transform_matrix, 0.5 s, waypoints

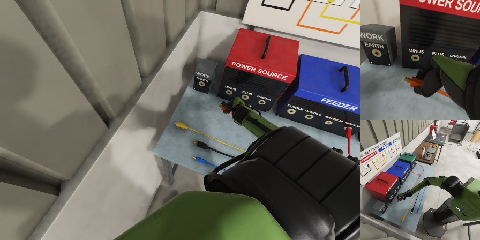R 415 -529 69, 41 9 -91, 32 -95 5, 20, tips 14 28 124, 23 62 125, 7 63 125, -10 43 56. Base. Head -33 58. Camera 111 -39 799, 44 -29 -85, -54 -84 0
matrix: 0.853 0.318 0.413 0.415 0.311 -0.947 0.087 -0.529 0.418 0.054 -0.907 0.069; gripper: 0.020; thumb: 0.014 0.028 0.124; index: 0.023 0.062 0.125; middle: 0.007 0.063 0.125; ring: -0.010 0.043 0.056
base: 0.000 0.000 0.000
head: -0.576 1.013

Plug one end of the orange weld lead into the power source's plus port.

matrix: 0.853 0.318 0.414 0.412 0.311 -0.946 0.086 -0.529 0.420 0.056 -0.906 0.069; gripper: 0.005; thumb: 0.020 0.065 0.107; index: 0.021 0.044 0.118; middle: 0.006 0.046 0.116
base: 0.017 -0.002 -0.195
